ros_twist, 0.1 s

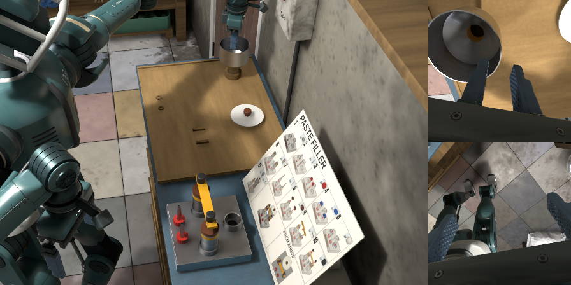R 310 -279 389, 0 0 -100, 0 -100 0, 110. L 341 722 184, -1 0 -100, 14 -99 0, 28. Base. Camera 695 -754 1227, -19 68 -71, 95 30 3

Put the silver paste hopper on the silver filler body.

right_twist: {linear: {x: 0.000, y: 0.000, z: 0.000}, angular: {x: 0.00, y: 0.00, z: 0.00}}
right_gripper: {position: 0.110}
left_twist: {linear: {x: -0.002, y: 0.001, z: -0.041}, angular: {x: 0.00, y: 0.00, z: 0.00}}
left_gripper: {position: 0.028}
cmd_vel: {linear: {x: 0.000, y: 0.000}, angular: {z: 0.00}}
